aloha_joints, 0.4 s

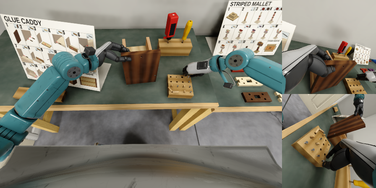R joints 50 58 -62 99 83 -42 -60, 500 -243 861, 36 -6 -93, 16 99 0, 7, tips 15 31 125, 15 62 126, 6 44 75. L joints 27 35 -34 117 43 -43 75, 493 52 993, 6 -89 -45, -100 -9 4, 11, tips 16 -34 124, 22 -60 125, 3 -61 124. Torso joints 328. Base. Head 0 62. Camera 124 0 1364, 47 0 -88, 0 -100 0
[0.475, 0.606, -0.592, 2.038, 0.752, -0.748, 1.302, 0.12, 0.016, -0.034, 0.124, 0.022, -0.060, 0.125, 0.003, -0.061, 0.124, 0.866, 1.004, -1.078, 1.726, 1.446, -0.737, -1.047, 0.07, 0.015, 0.031, 0.125, 0.015, 0.062, 0.126, 0.006, 0.044, 0.075, 0.328, 0.000, 0.000, 0.000, 0.000, 1.084]

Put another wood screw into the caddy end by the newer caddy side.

[0.475, 0.603, -0.595, 2.027, 0.752, -0.743, 1.296, 0.00, 0.021, -0.075, 0.100, 0.019, -0.030, 0.110, 0.005, -0.046, 0.117, 0.960, 0.891, -1.072, 1.503, 1.644, -0.988, -1.105, 0.07, 0.015, 0.031, 0.125, 0.015, 0.063, 0.126, 0.006, 0.044, 0.075, 0.328, 0.000, 0.000, 0.000, 0.001, 1.083]
